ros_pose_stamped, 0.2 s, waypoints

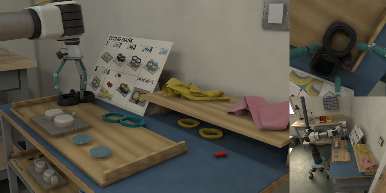R 614 185 43, 0 0 -100, 5 100 0, 104, tips 0 -58 200, 50 29 200, -50 29 200. Base. Camera 89 -921 380, 60 75 -28, 78 -63 1
pose: {position: {x: 0.6136, y: 0.1851, z: 0.0430}, orientation: {x: 0.024, y: 1.000, z: -0.002, w: 0.001}}
gripper: {position: 0.1037}
thumb: {thumb_x: 0.0000, thumb_y: -0.0585, thumb_z: 0.1998}
index: {index_x: 0.0502, index_y: 0.0293, index_z: 0.1998}
middle: {middle_x: -0.0502, middle_y: 0.0293, middle_z: 0.1998}
base: {forward: 0.0000, left: 0.0000, turn_left: 0.000}

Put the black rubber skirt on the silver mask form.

pose: {position: {x: 0.6140, y: 0.1850, z: 0.0330}, orientation: {x: 0.025, y: 1.000, z: -0.002, w: 0.002}}
gripper: {position: 0.1041}
thumb: {thumb_x: 0.0000, thumb_y: -0.0587, thumb_z: 0.1998}
index: {index_x: 0.0505, index_y: 0.0296, index_z: 0.1998}
middle: {middle_x: -0.0505, middle_y: 0.0296, middle_z: 0.1998}
base: {forward: 0.0001, left: 0.0001, turn_left: 0.000}
